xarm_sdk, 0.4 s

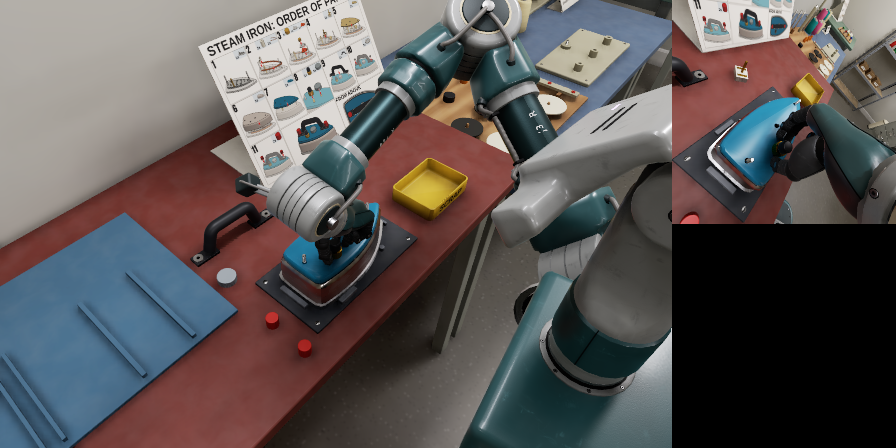R 408 -131 94, 0 0 -100, 11 -99 0, 29, tips 15 24 125, 24 68 125, 7 69 125, -10 41 64, -22 39 59. Base. Camera 113 308 707, 38 -57 -72, -83 -56 0
arm.set_servo_cartesian([407.9, -131.1, 94.0, -179.9, 0.0, 6.4])
arm.set_gripper_position(261)
arm.move_thumb(15.1, 24.3, 124.5)
arm.move_index(23.8, 68.4, 125.1)
arm.move_middle(6.6, 69.0, 125.2)
arm.move_ring(-10.3, 40.7, 64.1)
arm.move_little(-21.8, 39.2, 59.2)
base.move(0.0, 0.0, 0.0)

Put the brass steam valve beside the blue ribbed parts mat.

arm.set_servo_cartesian([406.5, -131.0, 93.8, -179.9, 0.1, -10.9])
arm.set_gripper_position(259)
arm.move_thumb(15.2, 23.6, 124.5)
arm.move_index(23.8, 68.5, 125.0)
arm.move_middle(6.6, 69.3, 125.7)
arm.move_ring(-10.3, 40.8, 65.4)
arm.move_little(-21.5, 39.2, 59.2)
